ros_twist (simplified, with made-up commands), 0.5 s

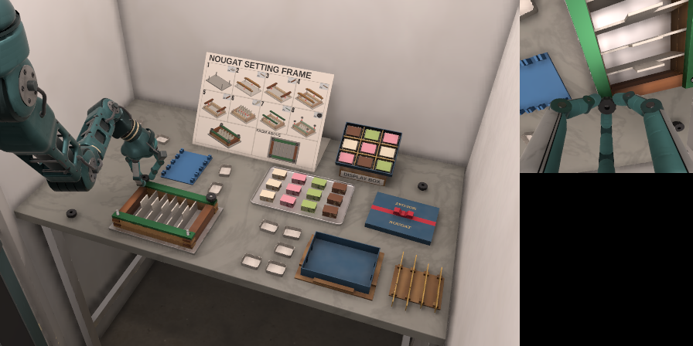R 208 450 71, -1 1 -100, -96 -27 0, 22, tips 0 -18 152, 17 10 152, -18 10 152. Base. Camera 381 -724 1012, 10 77 -63, 99 -14 0

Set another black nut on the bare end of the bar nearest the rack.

twist: {linear: {x: 0.000, y: 0.000, z: 0.001}, angular: {x: 0.00, y: 0.00, z: 0.00}}
gripper: {position: 0.031}
thumb: {thumb_x: 0.000, thumb_y: -0.025, thumb_z: 0.006}
index: {index_x: 0.025, index_y: 0.015, index_z: 0.008}
middle: {middle_x: -0.025, middle_y: 0.015, middle_z: 0.008}
cmd_vel: {linear: {x: 0.000, y: 0.000}, angular: {z: 0.000}}
